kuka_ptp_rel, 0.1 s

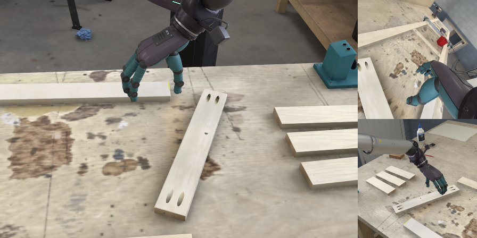R joints -48 45 -7 70 -36 62 96, 569 341 1029, 0 1 -100, 81 -59 0, 80, tips 15 1 125, 21 94 126, 4 97 125, -12 97 122, -28 99 105. Torso joints 725. Camera 1087 746 1545, -62 -41 -67, -60 80 6

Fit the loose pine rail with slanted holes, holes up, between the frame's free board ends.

PTP_REL {A1 -1.44, A2 4.64, A3 -0.42, A4 -6.09, A5 2.36, A6 5.68, A7 5.20}
GRIP(84.2)
